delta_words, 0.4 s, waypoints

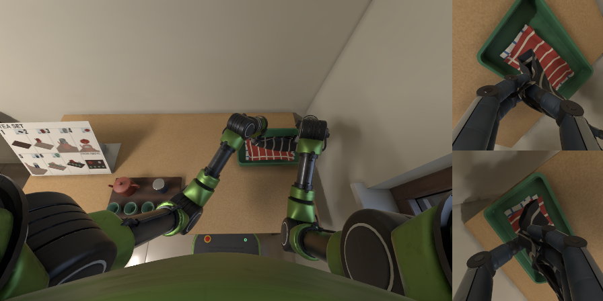R 337 687 445, 9 98 18, -43 20 -88, 0, tips 0 -5 141, 12 8 145, -12 7 145. L 145 685 445, 18 97 18, 77 -25 58, 0, tips 0 4 144, 12 -5 148, -12 -4 147. Base. Camera 1655, 0 88 48, 100 0 0

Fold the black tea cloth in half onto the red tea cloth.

R right 3 tipright 1t500519489i500481490m500481490 L left 1 down 2 tipaway 0t500472482i500527484m500524486 B500500500
